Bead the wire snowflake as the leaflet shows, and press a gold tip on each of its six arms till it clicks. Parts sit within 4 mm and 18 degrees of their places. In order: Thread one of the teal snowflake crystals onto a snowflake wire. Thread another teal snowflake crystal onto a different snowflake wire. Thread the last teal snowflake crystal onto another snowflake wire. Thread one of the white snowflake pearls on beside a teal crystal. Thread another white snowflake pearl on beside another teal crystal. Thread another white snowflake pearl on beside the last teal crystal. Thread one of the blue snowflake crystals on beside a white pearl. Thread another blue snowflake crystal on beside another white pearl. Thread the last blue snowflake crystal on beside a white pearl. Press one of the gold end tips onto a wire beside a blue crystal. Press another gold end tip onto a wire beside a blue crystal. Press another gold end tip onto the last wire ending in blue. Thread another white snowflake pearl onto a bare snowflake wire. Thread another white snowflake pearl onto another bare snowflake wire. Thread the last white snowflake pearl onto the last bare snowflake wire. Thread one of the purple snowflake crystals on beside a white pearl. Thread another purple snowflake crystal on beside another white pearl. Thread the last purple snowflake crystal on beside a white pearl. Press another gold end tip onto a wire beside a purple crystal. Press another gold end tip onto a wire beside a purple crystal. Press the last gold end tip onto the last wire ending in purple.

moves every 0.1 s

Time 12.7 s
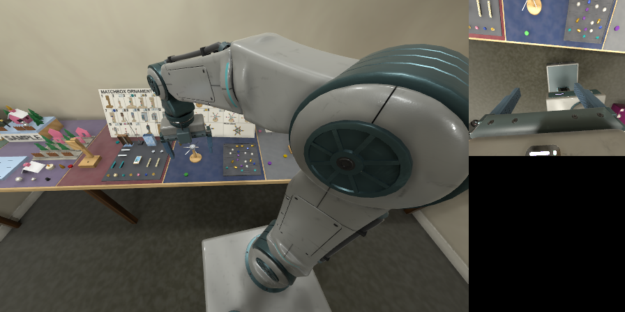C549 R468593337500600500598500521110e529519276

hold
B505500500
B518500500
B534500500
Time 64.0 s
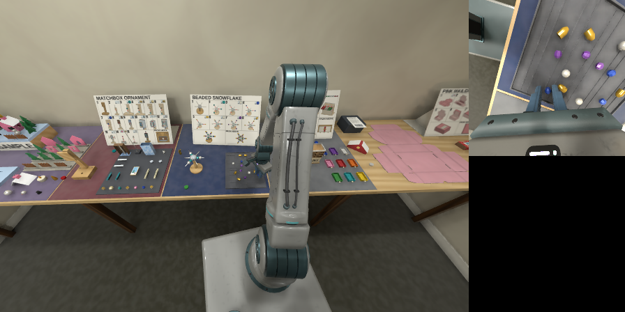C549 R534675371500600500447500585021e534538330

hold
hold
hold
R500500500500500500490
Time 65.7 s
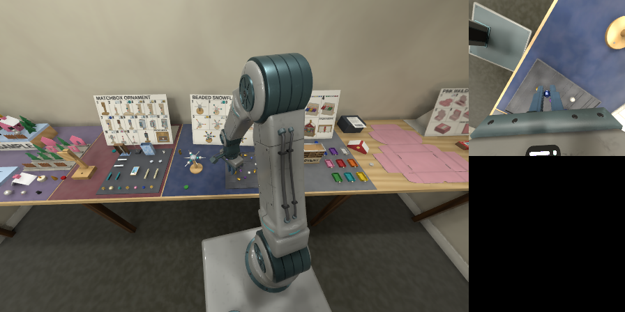C549 R495658365500600500432500573013e518530315

R435493491500490500500
R435494491500490501500
R435495493500491501500e472508500
R435496494500491501500e470510502
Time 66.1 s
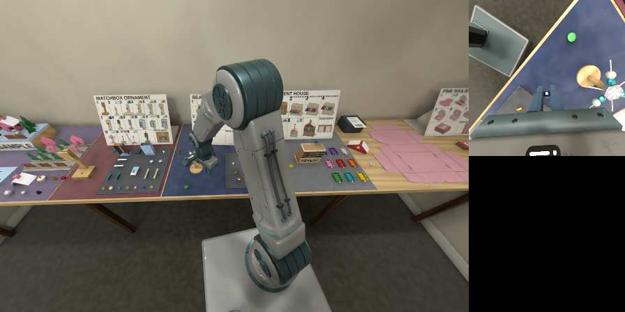C549 R467655361500600501422500563013e507532314

R436497496500490500500e471513505
R439498500500490500500e472515508
R447498505500491501500e475517509
R459499510500492501500
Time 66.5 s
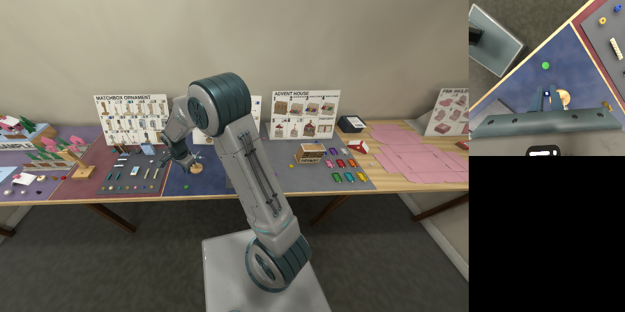C549 R443654362500600500414500551013e495538317

R475500513500494501500
R491500514500496500500
R501500511500498500500
R502499506
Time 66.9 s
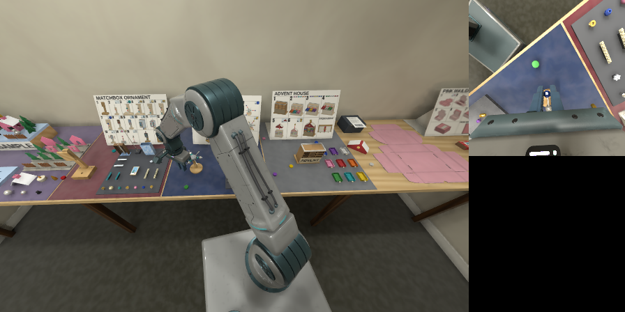C549 R439654367500600500412500547013e492542321

hold
R500500500
hold
R501501500
R501502501
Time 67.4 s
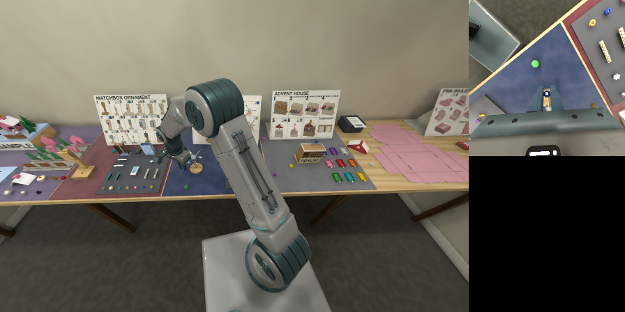C549 R439654367500600500412500547013e492542321

hold
R500501502
R501500502
R502500504
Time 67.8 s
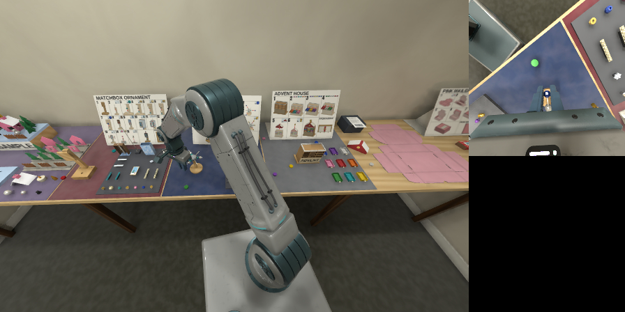C549 R439655368500600500412500547013e492542321

R503500505
R503499506
R503499506
R503499505
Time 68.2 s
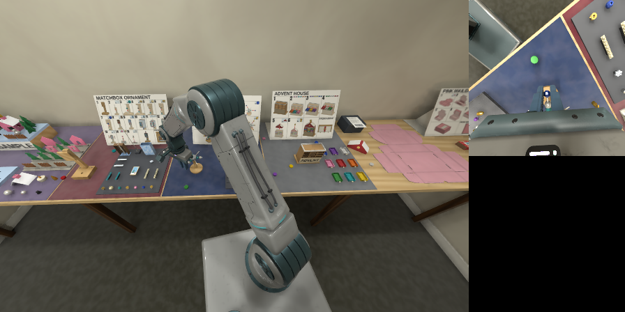C549 R440655370500600500412500547013e492543323

R503499506
R503499506
R503499505
R502499505
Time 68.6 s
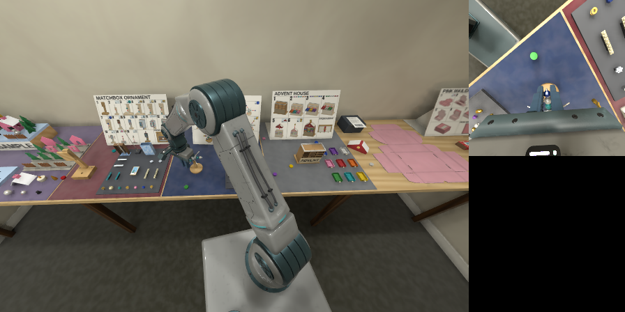C549 R442655372500600500412500547013e493543323

hold
hold
R500499501501499500508
hold
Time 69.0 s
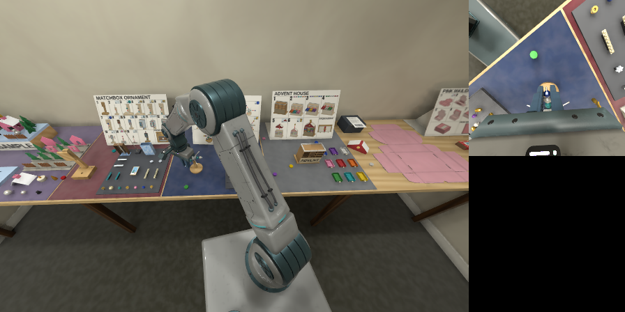C549 R442655373500600501411500546021e493544324

R500499501500500500500
hold
hold
R500496499
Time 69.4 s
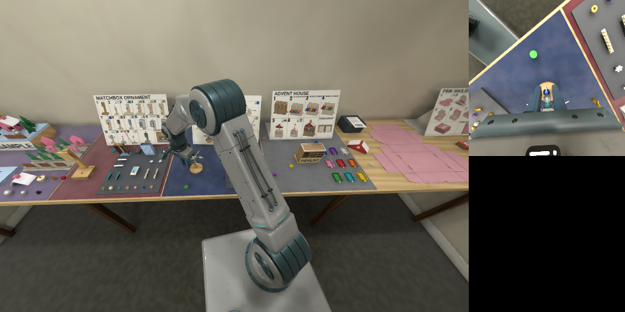C549 R442655373500600500411500546021e493544324

R500488498
R507483501500504500500
R519482505500510500500
R534487511500518500500
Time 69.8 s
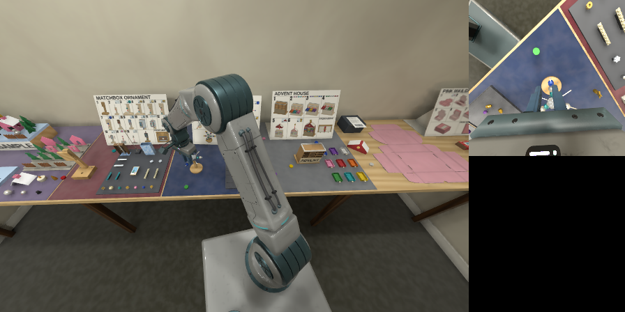C549 R447648374500600500417500555021e496540321

R547494515500526500500
R554502518500532500500
R557507519500534500500
R557511520500534500500
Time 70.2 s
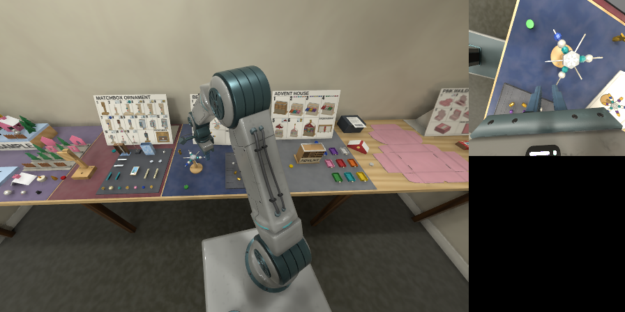C549 R470649382500600501451499587021e504537321

R556513519500534500500e510501508
R555516519500534500500e508504510
R554518519500534500500e509506514
R553520518500534500500e509509517
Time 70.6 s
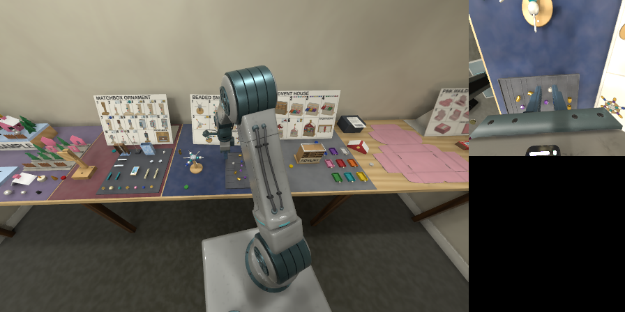C549 R493657390500600501500499600021e509538326

R549522517500535500500
R541522514500532500500
R531521510500528499500
R521518507500522499500
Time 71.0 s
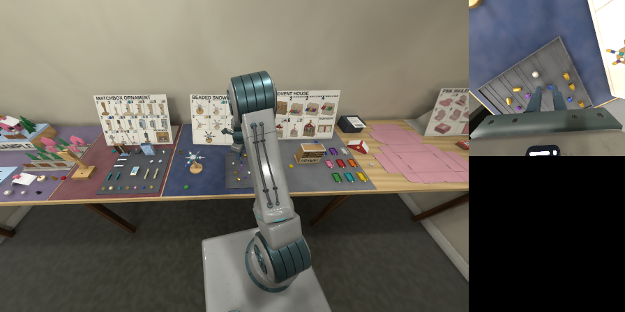C549 R509666395501600500543499590021e511543333

R511514504500514500500
R506508502500508500500
hold
hold
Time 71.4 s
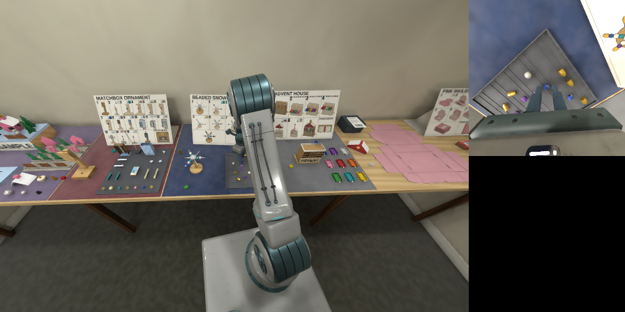C549 R511669396501600500553500585021e511546336

hold
R500501500
R499504499500499500500
R499508499
R500511500
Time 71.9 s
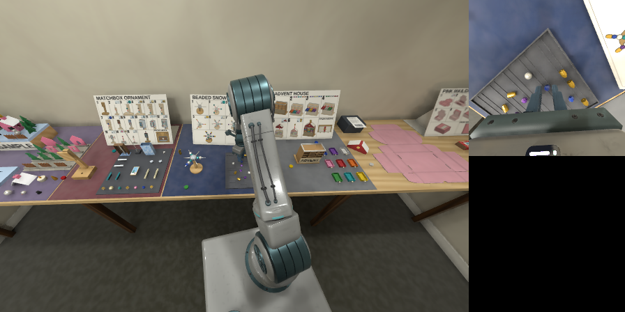C549 R511671396501600500552499586021e511547337

R500513500
R500511500
R500508500
hold
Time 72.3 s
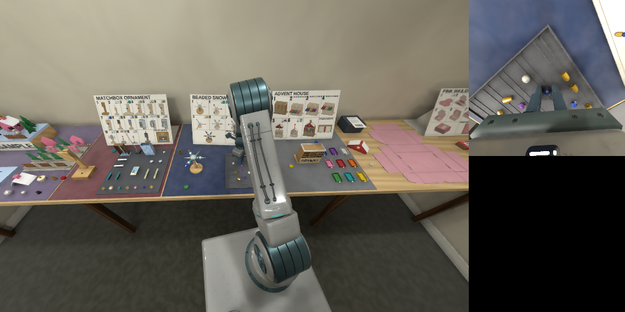C549 R511675396501600500552500586021e510549339

hold
hold
R500500500500500500489
hold
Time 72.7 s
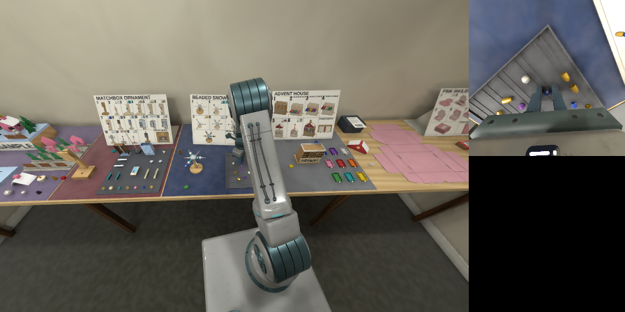C549 R511675396501600500552500586013e510549339

hold
hold
R500496500
R500489500
R493481501
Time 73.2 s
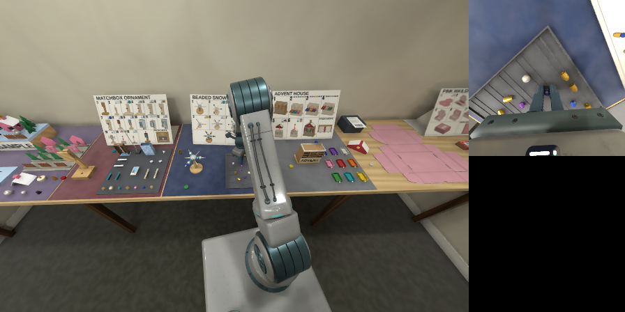C549 R511673396501600500552500586013e511548338

R481475504500502500500
R466475507500505500500
R453478510500507500500
R444483511500509500500e469507493
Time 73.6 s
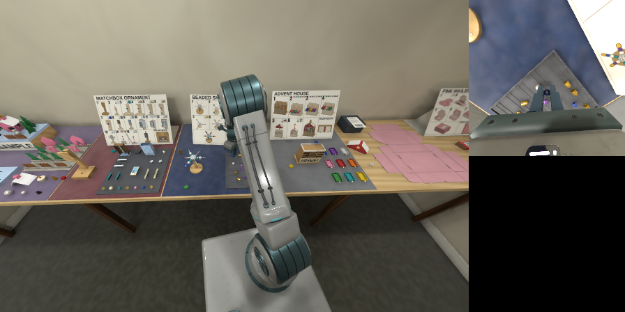C549 R498663399500600500557499582013e504546333

R441487512500510500500e467511495
R440489511500510500500e469514498
R441490510500509500500e471516499
R440492509500509501500e471519500
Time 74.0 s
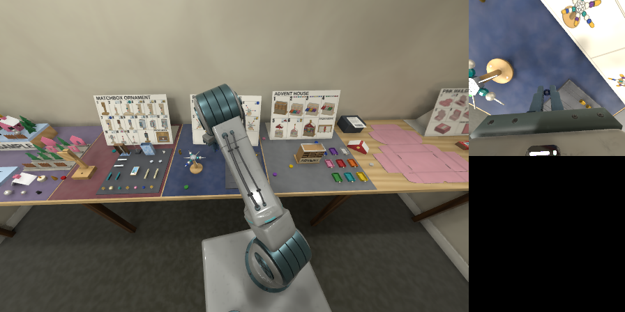C549 R472658403501600500568499573013e491551332

R439493509500510501500
R441494507500510500500
R445495504500510500500
R453496500500509501500
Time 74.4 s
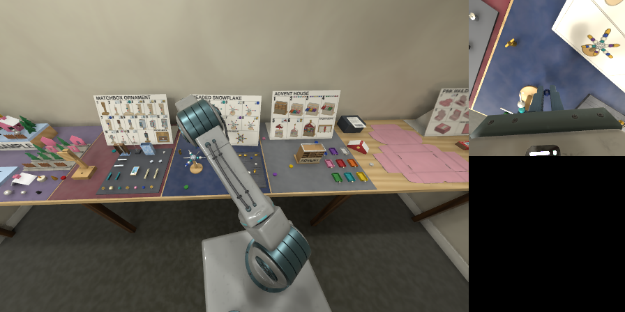C549 R447655406501600500578499562013e479561332

R464497495500508501500
R478498491500507501500
R493499489500504500500
R501499491500502500500
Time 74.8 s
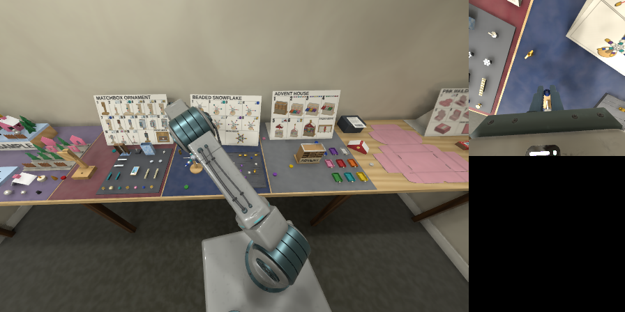C549 R437654403501600500584500554013e475564330

hold
hold
hold
R501500499
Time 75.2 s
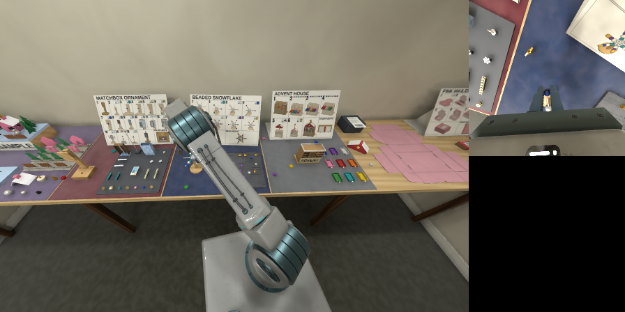C549 R437654402501600500584500554013e475563329

R501500497
R502500495
R503499494
R506499492
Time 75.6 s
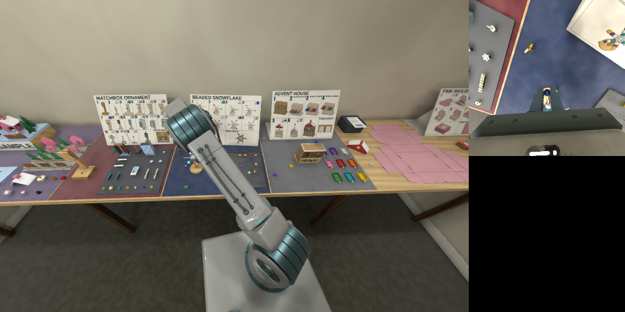C549 R439654399501600500584500554013e475561328

R507500490
R506500490
R504500492
hold
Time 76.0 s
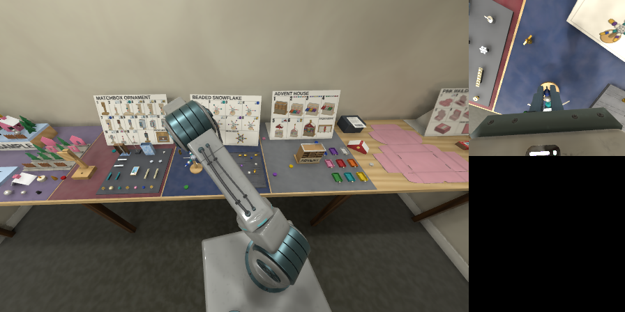C549 R441654396501600500584500554013e476557325

R501499499
hold
hold
R501500499500500500508
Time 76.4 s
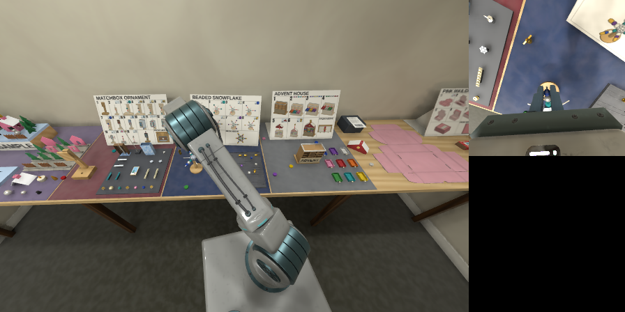C549 R441654396501600500584500554017e476557325

hold
R500500500
hold
R500496501
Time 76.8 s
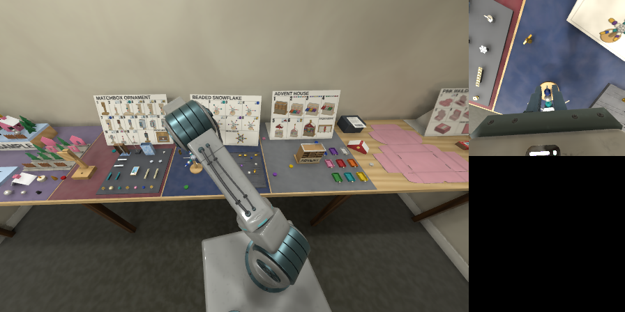C549 R441654396501600500584500554021e476557325

R501488501
R511485502500506500500
R527488503500514500500
R544494504500526500500
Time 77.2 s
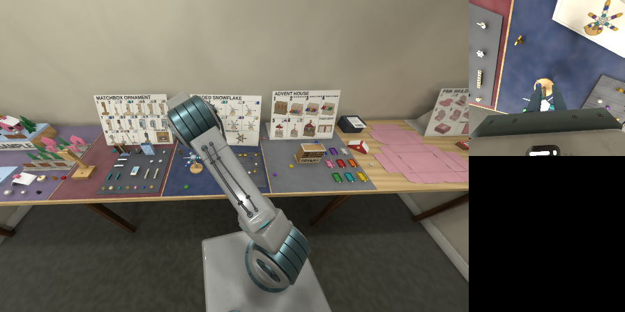C549 R448649397501600500591500541021e479554324

R557501504500538500500e512486495
R563506504500545500500e510490497
R565509504500548500500
R566511505500549500500
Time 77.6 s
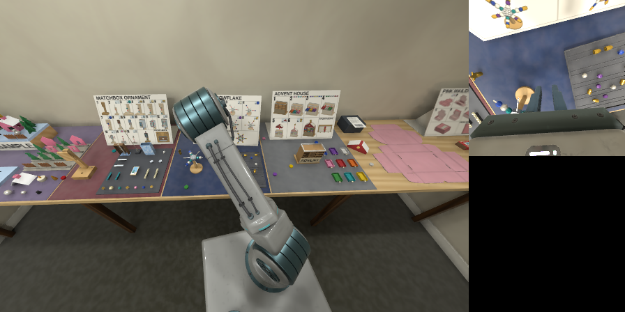C549 R475652399500600500597500475021e484549323

R566513505500549500500
R565515504500549500500
R564517503499549500500
R563518503499549500500e505512518
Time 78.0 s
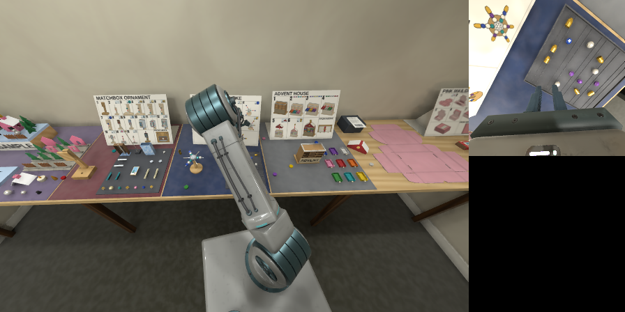C549 R503659401499600499555500417021e489550329

R561519504500548499500
R554519504500545499500
R544518503500541500500
R532514502500533500500
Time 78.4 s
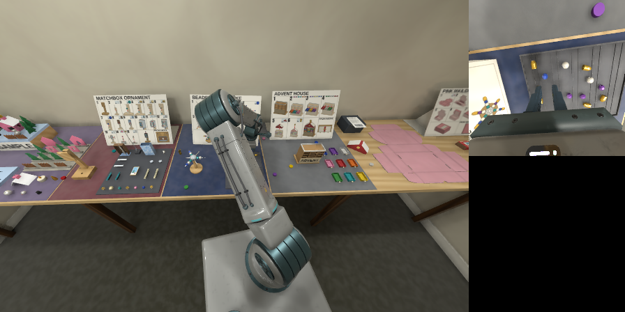C549 R524667402499600499494499400021e491557337

R520510501500521500500
R511506500500511499500
R505503500
R500501500501501500500
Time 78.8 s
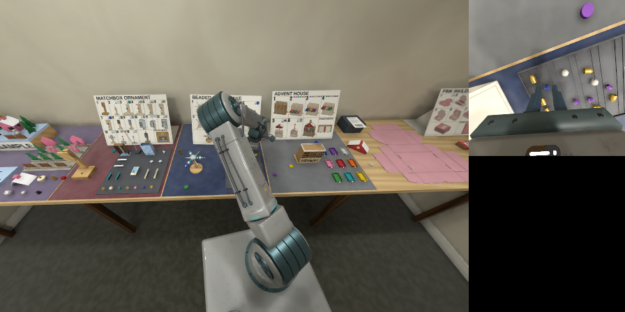C549 R528669402500600499479499402021e492559340

hold
R500500500
R500502500499499500500
R499505501499498500500
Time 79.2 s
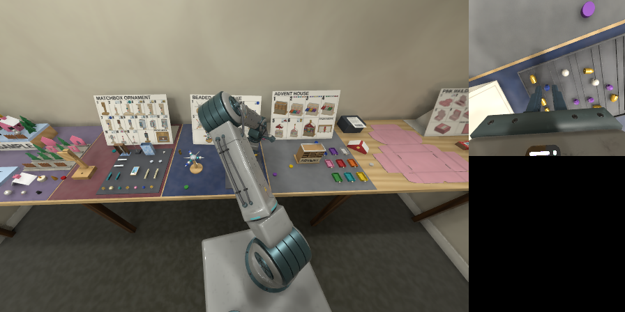C549 R528670402500600499479499402021e493559340

R498509501500498500500
R499513501
R500512500
R501509500
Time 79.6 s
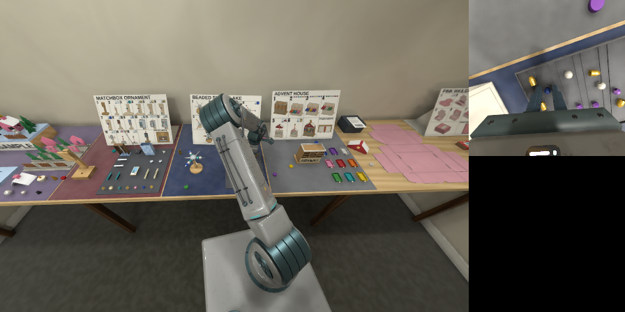C549 R528674403500600500481499402021e493562342

R500505500
R500502500
hold
hold
R500500500500500500489
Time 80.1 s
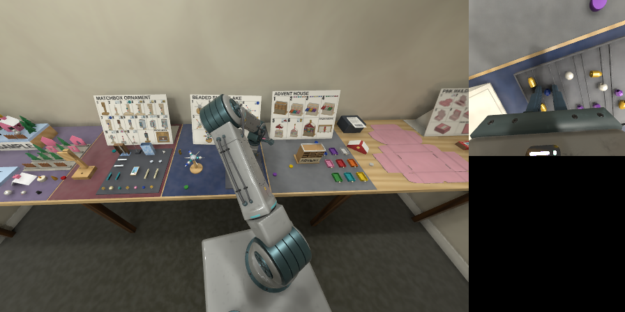C549 R528675403500600500481500402021e493563343

hold
hold
hold
R500495500
R500486500
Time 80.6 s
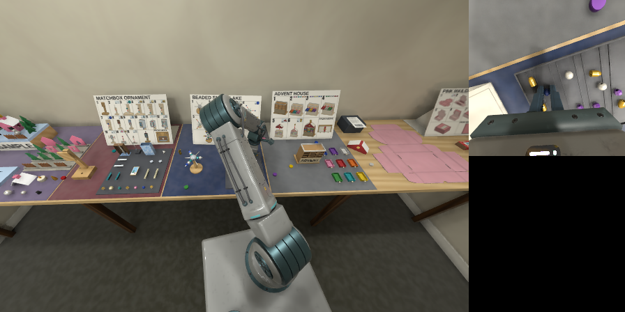C549 R528674403500600500481499402013e493562342

R491477496500499500500
R476471491500498500500e485483477
R460471487500496500500
R447476483500494500500
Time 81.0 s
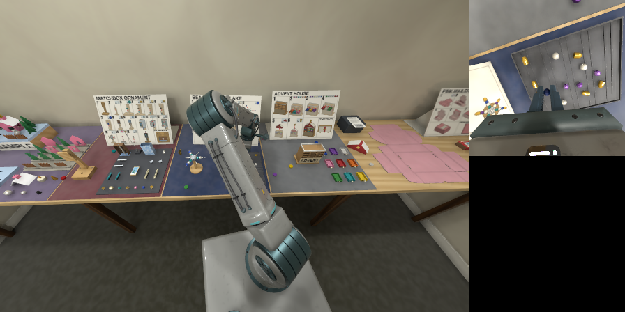C549 R516662399500600500485500401013e488555334

R440481480500494500500
R437485479500493500500
R437488481499493500500
R438490483499493500500e477498471
